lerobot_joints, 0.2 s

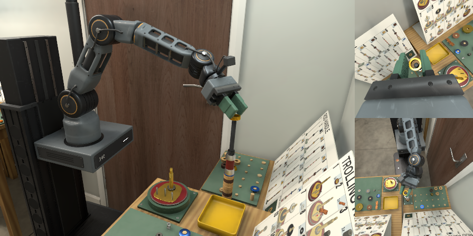R joints -1 25 87 -62 32 -102, 681 -72 336, 70 -45 -56, -55 -84 0, 29. Torso joints 430. Base. Camera 761 -742 567, -33 87 -37, 93 36 1
{"j1.pos": -1.5, "j2.pos": 25.0, "j3.pos": 87.4, "j4.pos": -61.6, "j5.pos": 32.4, "j6.pos": -101.5, "grip.pos": 31, "t1.pos": 430.0, "forward.pos": 0.0, "left.pos": 0.0, "turn_left.pos": 0.0}

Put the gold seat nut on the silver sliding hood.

{"j1.pos": -1.5, "j2.pos": 25.2, "j3.pos": 88.2, "j4.pos": -63.1, "j5.pos": 31.9, "j6.pos": -99.8, "grip.pos": 1, "t1.pos": 430.0, "forward.pos": 0.0, "left.pos": 0.0, "turn_left.pos": 0.0}
